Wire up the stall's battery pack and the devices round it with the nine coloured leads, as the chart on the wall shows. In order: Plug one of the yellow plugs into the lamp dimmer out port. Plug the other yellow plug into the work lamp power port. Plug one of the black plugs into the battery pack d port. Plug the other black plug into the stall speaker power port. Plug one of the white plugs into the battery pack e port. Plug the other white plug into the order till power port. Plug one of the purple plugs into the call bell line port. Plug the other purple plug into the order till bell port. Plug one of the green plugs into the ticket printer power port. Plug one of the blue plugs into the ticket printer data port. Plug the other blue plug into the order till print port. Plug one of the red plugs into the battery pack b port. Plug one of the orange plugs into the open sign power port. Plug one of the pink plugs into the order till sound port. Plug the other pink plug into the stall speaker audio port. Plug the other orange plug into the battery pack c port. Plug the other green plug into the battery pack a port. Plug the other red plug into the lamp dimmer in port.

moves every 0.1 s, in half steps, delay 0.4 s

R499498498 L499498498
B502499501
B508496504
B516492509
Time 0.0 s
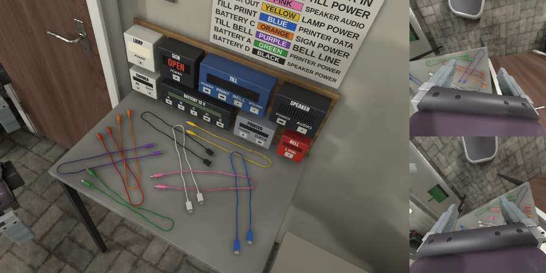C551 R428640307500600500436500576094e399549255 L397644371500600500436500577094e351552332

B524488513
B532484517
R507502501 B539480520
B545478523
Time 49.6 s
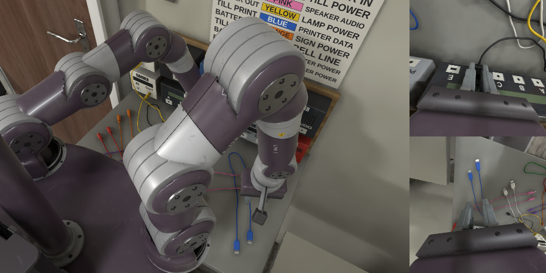C551 R547677339501599514400500506024e522557317 L518714437516594529412500547016e479602396

L497498495
hold
hold
L497498499500500500500
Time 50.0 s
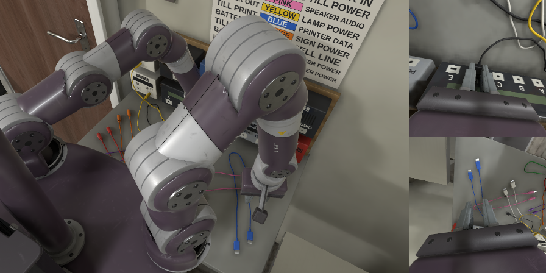C551 R547677340501599514400500506024e522557317 L518714436516594530411500547016e479601396

hold
hold
hold
L498498496500500500515
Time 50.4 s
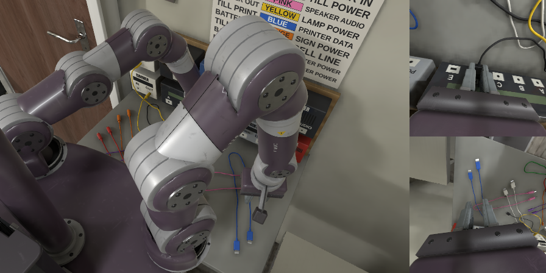C551 R547677339501599514400500506024e522557316 L518714436516594530411500547016e479601396

L498498496500500500511
hold
hold
R496500502498500501500
R488508515496512506500
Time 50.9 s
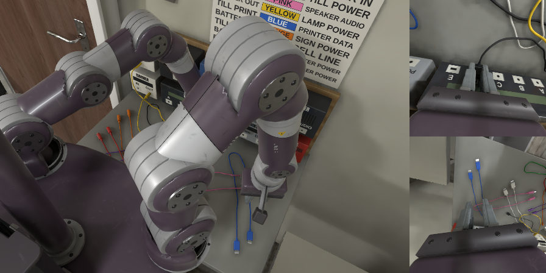C551 R547677339501599514400500506024e522557316 L518714436516594530411500546031e479601396

R478516531494526514500 L497496499
R468524547489538519500 L488480486
R461528556485548523500 L478462466498502501500
R459528556481550521500 L459456445499504503500
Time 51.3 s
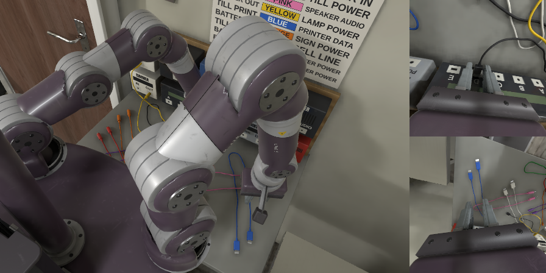C551 R547678340500599513400499507024e524557319 L518714436516594530411500546027e479601396

R463528559479552515504 L438462430499508507500
R461528560478552509500 L415466442496518518500
R459526561475552504500 L394472464495526530500
R462526562474554497497 L387474476488530530500
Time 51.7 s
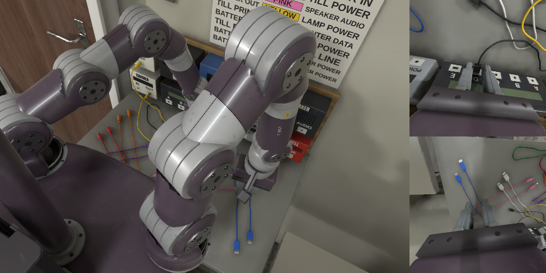C551 R540684351488599505408487538024e530562334 L516708432516594530412500547027e477592392

R464526563474556493500 L386472479484530526503
R468526561476554488500 L387470476480528519500
R470524556478554484500 L390468473479524515500
R470522551481554480500 L390468473479522511496
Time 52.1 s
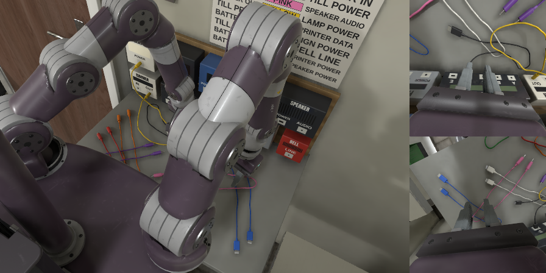C551 R532690363483598491431494572028e529569350 L497701421506596526421489560027e470580390

R469522549484552477500 L392468476479518506495
R471522548487548473504 L393468478482514500500
R474522547491546473500 L394468475484510495500
R476520546495546471497 L394468477487504491500
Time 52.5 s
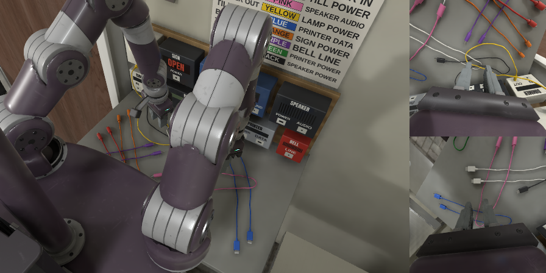C551 R525696376487597479466516593025e522578363 L474694417498599512436490576030e457570392

R479520542496546470500 L397466482492500488500
R480520544499546471500 L398466484501498488500
R480520544503546470500 L400466483510494488500
R480520544504546469500 L413472483514494493500
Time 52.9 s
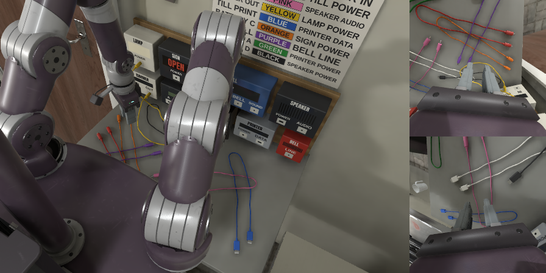C551 R519701387497596472505528596029e513586371 L451687412501600499444501583025e438562393

R480520544507546470500 L432480485514496497500
R481526543507546470500e479522513 L462492490510498502500e480506443
R484532539507544470500 Le496512462
R489544523504530478500
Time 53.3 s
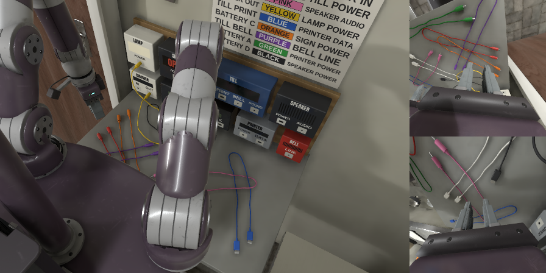C551 R515706397509595469544524587026e506594377 L429680409512599502442505581025e420556385

R495546512503514487500 L499498498
R499532503503506496500
R501514497
hold
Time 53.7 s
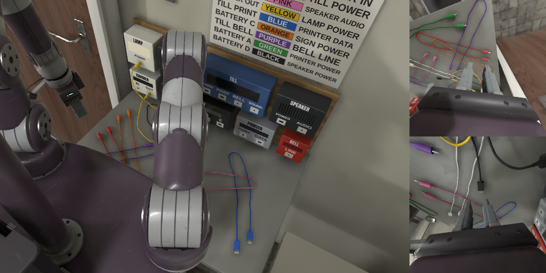C551 R510712406520593469573507567026e499606382 L423678408512599508441500581025e417556377

hold
hold
hold
hold
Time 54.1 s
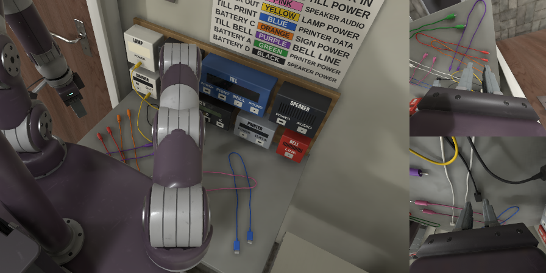C551 R510718407521592468577504564026e499610383 L422678408511599508441500581025e417556377

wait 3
R503498496 L503498496
L504498496
R503500496
hold
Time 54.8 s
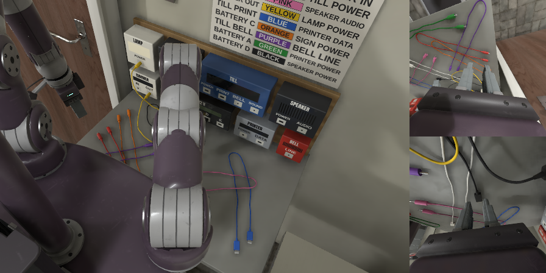C551 R510718407521593469576504564026e499610383 L422678408511599508441500581025e417556378

R501498497
hold
R502508499501498497500
R503520501504498496500
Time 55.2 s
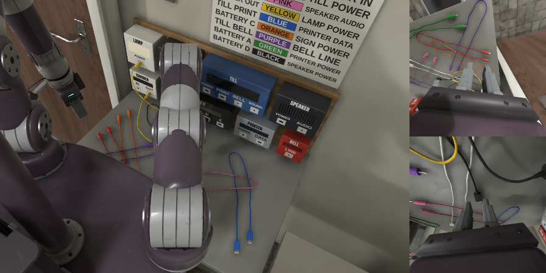C551 R510718407521593469576504564026e499610383 L423678408511599508441500581025e418556377

R502522499
R501518497
R502514499
R502510499
R501508497
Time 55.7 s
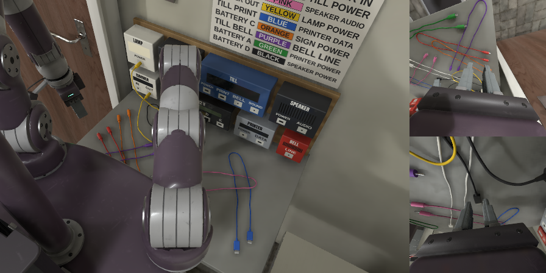C551 R511721407523593470576502565026e499612383 L423678408511599508441500581025e418556377

R501508497500500500474
hold
R501502497
hold
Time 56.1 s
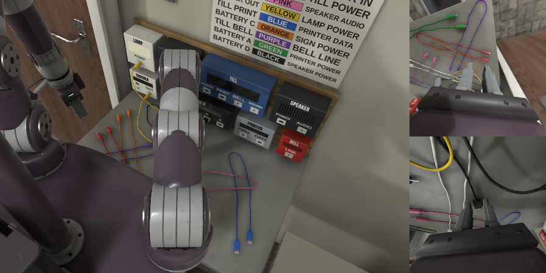C551 R511724407523593471576501565026e499615384 L423678408511599508441500581025e418556377

L501498497
hold
hold
hold
hold
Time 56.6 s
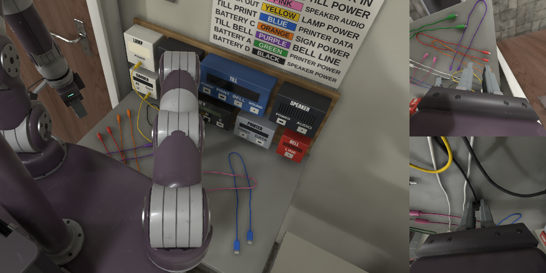C551 R511725407523593470576501565016e499616384 L423678408511599508441500581025e418556377

R502472499
R504442498500498500500
R514422493500484500500
R531416487500470500500
R550428484500456500500
R561446483499446498500
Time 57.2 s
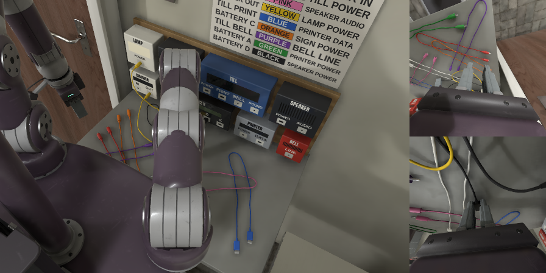C551 R511719407524593471576501566016e499610383 L423678408511599508441500581025e418556377

R564454481499442498500
R564456481499440498500
R564458481499440498500
R563460479501440497500
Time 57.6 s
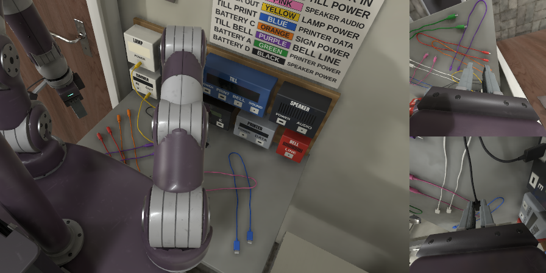C551 R521705405531593480552501586016e502593377 L423678408511599508441500581025e418556377

R563464479501440497500
R562466480499442498500
R561466478500442500500
R559464479502442499500
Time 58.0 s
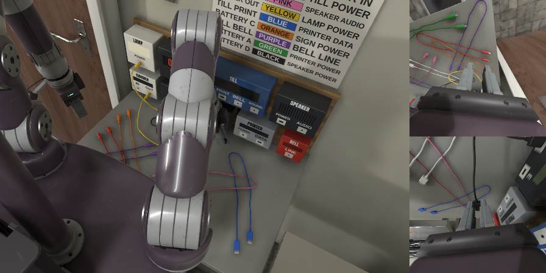C551 R535696401537593497509500600016e509581370 L423678408511599508441500581025e417556377

R557466480502442499500
R556468483499442498500
R555470484499442498500
R555474486502444499500 L499498498
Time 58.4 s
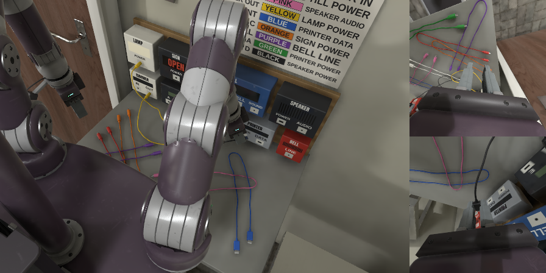C551 R548688397535593514464500593016e519572360 L423678408511599508441500581025e417556377

R557476494500444500500
R559478506500450500500
R547490528500468500500
R532500542
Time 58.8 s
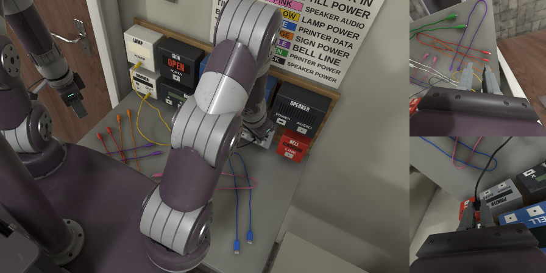C551 R560682395526592528427499569016e529568350 L423678408511599508441500581025e417556377

R518502536499498498500
R508498521
R500496509
hold
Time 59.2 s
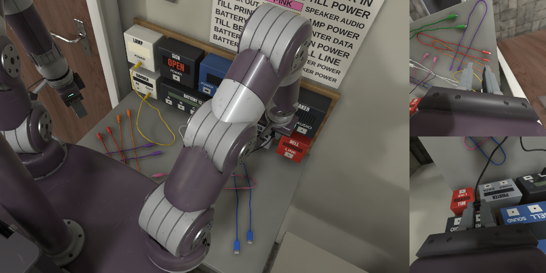C551 R570681399517592534413499549016e536570349 L423678408511599508441500581025e417556377

hold
R502498499
hold
hold
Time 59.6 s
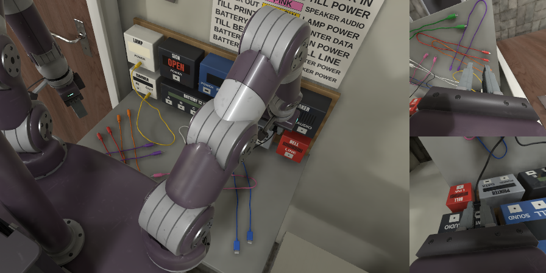C551 R571681402518592534412500548016e536571350 L423678408511599508441500581025e417556377

R498498496
hold
hold
hold
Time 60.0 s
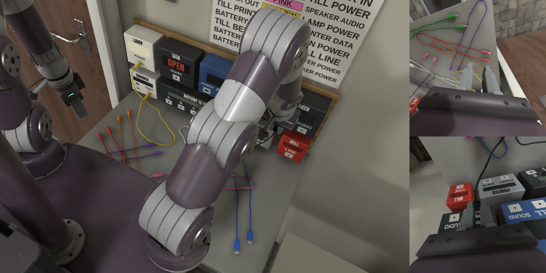C551 R572681403518592534412500548016e537571350 L423678408511599508441500581025e417556377

hold
R502498499500498500500
R506496499
R507494501500498500500
R505494502
R504496503
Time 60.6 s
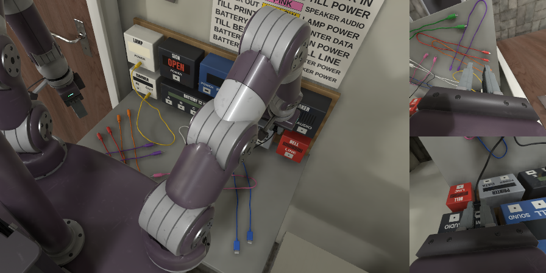C551 R572681402518592534412500548016e537571350 L423678408511599508441500581025e417556377

R503498505
R504498507
R506498508
R507498510
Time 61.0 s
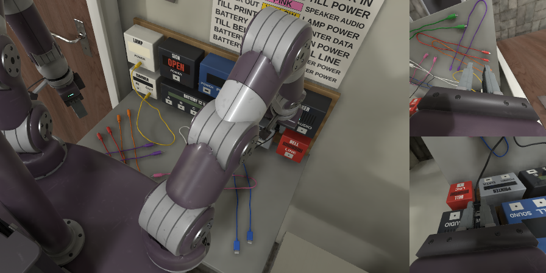C551 R573680403518592534412500547016e537571350 L423678408511599508441500581025e417556377

R508498512
R509498513
R510498515
R510498515
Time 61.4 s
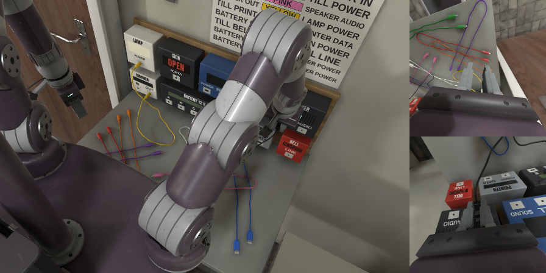C551 R574680405517593533412500547016e538572351 L423678408511599508441500581025e417556377

hold
R505498506
R504498503
R501498497
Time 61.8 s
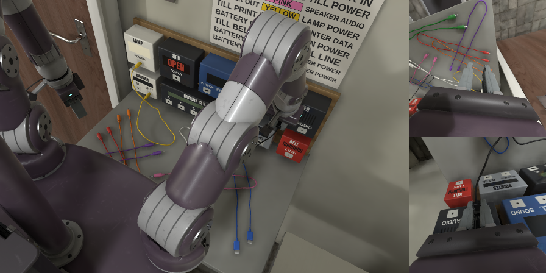C551 R574680406517593533412500547016e538573352 L423678407511599508441500581025e417556377

R497498495
R497498495
hold
hold
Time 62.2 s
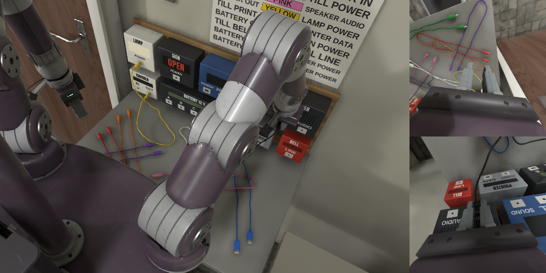C551 R574680406517593534412500547016e538573351 L423678408511599508441500581025e417556377

R497498495498500501515 L521506483499516498500
R497498495498500501511 L546514470500532496500
R497498495500500500500 L567520460502546495500
R499494494 L579526453501556493500
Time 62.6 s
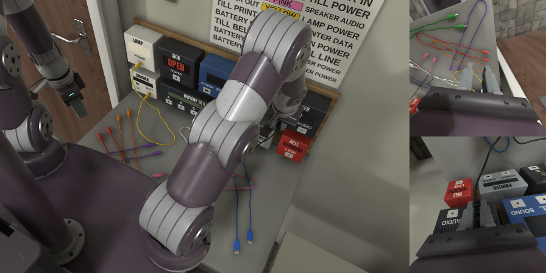C551 R574680406518592534412500547016e538572351 L423678408511599508441500581025e417556377

R491478482 L585528451498560492500e538526495
R480460465e489484483 L586526448498562492500e540526500
R465460439498498501500 L583528447497562490500
R455470415496494500500 L582530450497562490500
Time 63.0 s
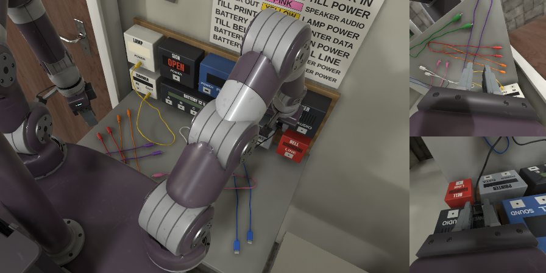C551 R574680405518592534412500547027e537572351 L437683400516599504470501595025e423560375

R455490402491484500500e485476470 L581528448496562491500e552534501
R459508395483474502503e491474460 L583524447496562491500e557530503
R461516392481472503500 L584524449494560492500
R459518388481472503495 L584526449495560494504
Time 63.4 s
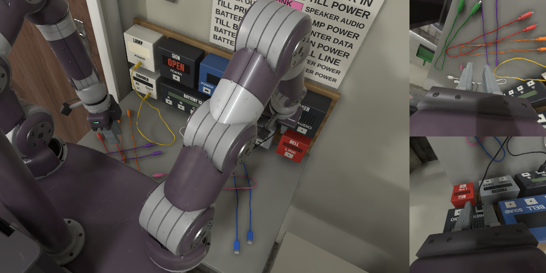C551 R568672393518593533411501545027e532563342 L455690390519598493516503599025e433567375

R458516389482472505500 L581526448495562494500
R455516388483474506500 L579526447492562493500
R458516389486478507500 L578524450493560495497
R461516396488482508500 L580522451494560496500
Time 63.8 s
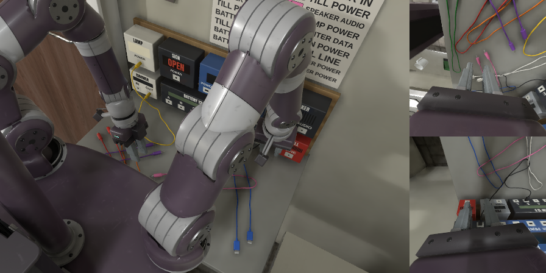C551 R560674371511596525404504526025e530557333 L473696379517597481559506581029e448574376

R467512416489488505500 L579524449492560497500
R473510437493492504500 L577530448492560497500
R482506464 L571536453492558497500
L564540459495552498500
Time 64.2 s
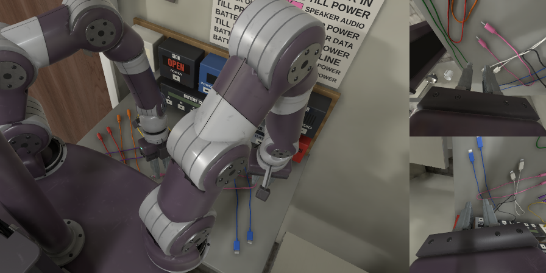C551 R551677348503599517400501509025e530555324 L491702368507595471589508546026e464582373

L541546475496534497504
L515546490496514497500
R496500500 L501530497499504498500
L497512499499500498497
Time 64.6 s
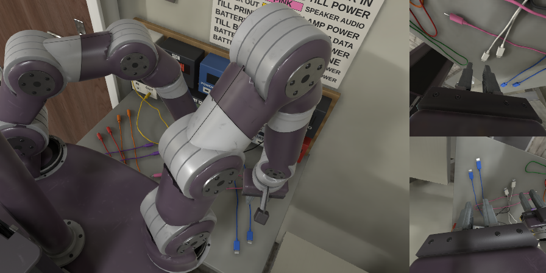C551 R548678339501599514400500506025e529555320 L507710358492594466599509504026e479595368

L498504501
hold
L498500501502500499500
hold
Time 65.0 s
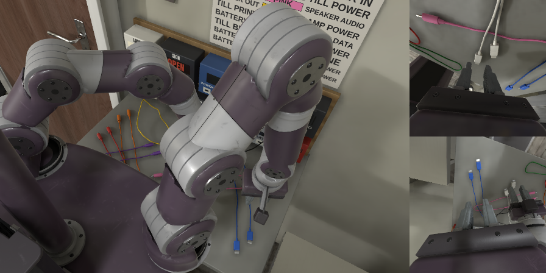C551 R548678340501599514400500506025e530555321 L509717356490593465600509496027e483602368

hold
hold
hold
R496498500
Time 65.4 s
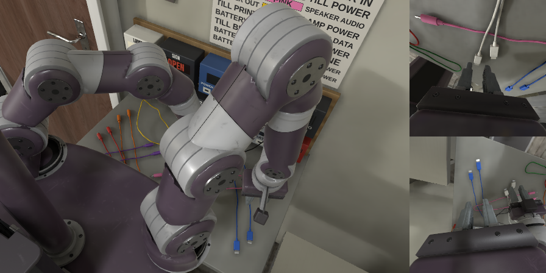C551 R548678339501599514400500506025e530555321 L509717356491593465600509497027e483602368

L496500502
R496498500
hold
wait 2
L493512499496502491500
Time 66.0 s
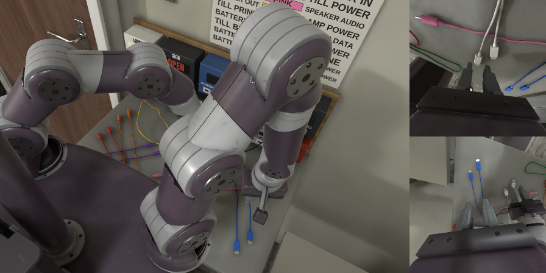C551 R548678340501599514400500506025e529555321 L509717357491593465600509497027e482602368

L487526502493502481500
L488524504495502487500
L495516503
L498512501
L498512501
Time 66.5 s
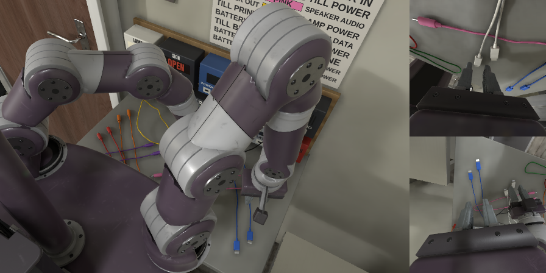C551 R548678340501599514400500506025e529555321 L508720357497593463600502495027e481604370

L497508499
L497506499499500498473
L497504499
L497502499
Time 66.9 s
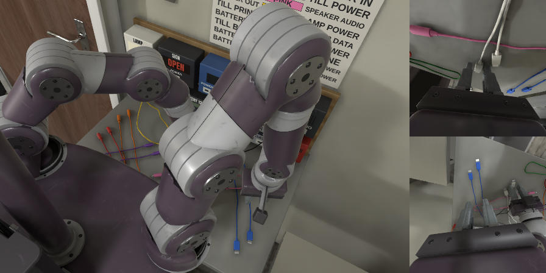C551 R548678340501599514400500506025e530555321 L507724358498593462600500495027e481607371

L497500499
hold
hold
hold
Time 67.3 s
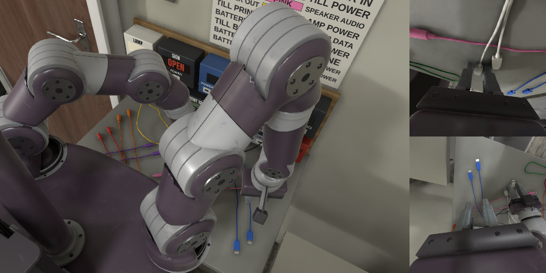C551 R548678340501599514400500506025e529555321 L507725357498592462600500495027e481609371

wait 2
L497470499
L499440503502496499500
L504422512501484502500
L506416521499470503500
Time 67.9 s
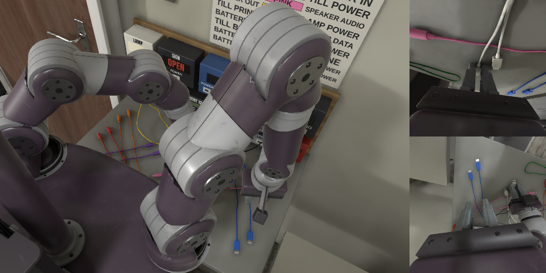C551 R548678340501599514400500506025e529555321 L507725357498592462600500495016e481609371

L511426535500454500500
L515442544500444500500
L517454547500440500500
L517462547500440500500
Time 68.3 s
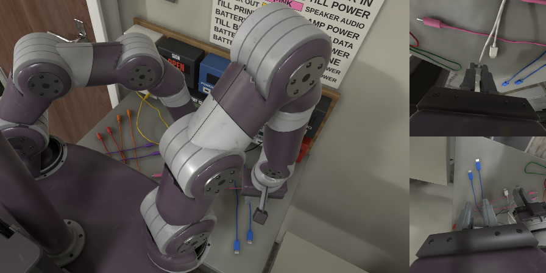C551 R548678339500599514400500506025e530555321 L508710360503593463600500508016e476595371

L516468546500440500500
L518470545500440500500
L516474546500440500500
L514480546502440499500
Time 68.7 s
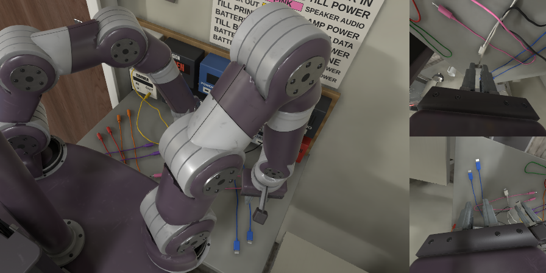C551 R548678340500599514400500506025e530555321 L512700370519593468587499550016e469586374

L513484547503440501500
L513488547501442502500
L511494548500442500500
L511498548502440499500
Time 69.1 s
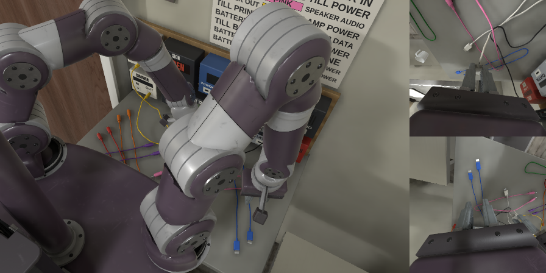C551 R548678340501599514400500506025e530555321 L516694380532593479555500583016e465582375

L511502548502440499500
L513506547502440499500
L511510548502440499500
L511514548502442499500
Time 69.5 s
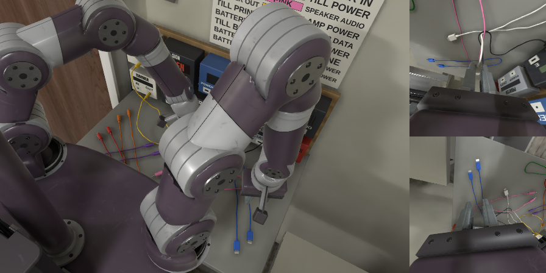C551 R548678340501599514400500506025e530555321 L519693391537593495513500599016e465581376

L512520550500442500500
L510524551500440500500
L510528551502440499500
L509532549502440499500
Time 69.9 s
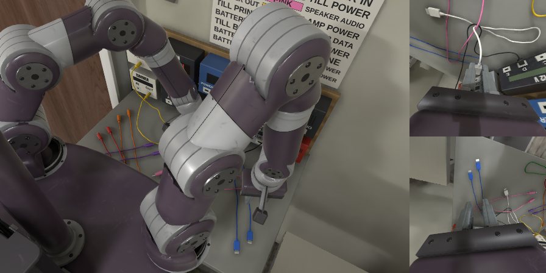C551 R548678340501599514400500506025e529555321 L522696402535593512468500595016e470582378

L512538550502442499500
L514542551503448501500
L518542545503464501500
L521538537502482499500
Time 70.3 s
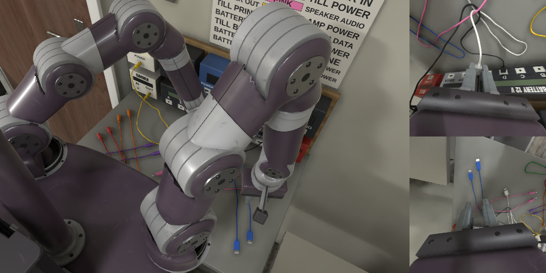C551 R548678340501599514400500506025e529555321 L524702413526593526429500570016e480587383

L514524524499494498500
L508510512
L504504504502500499500
L503502501
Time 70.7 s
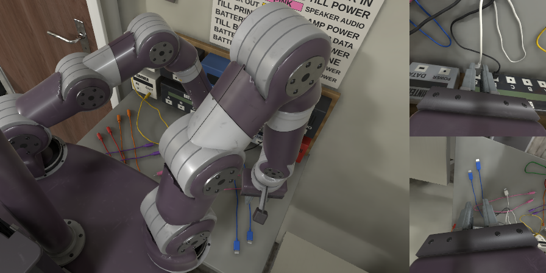C551 R548678340501599514400500506025e529555321 L527712423517593533412499547016e485600386

hold
hold
L498500501
hold
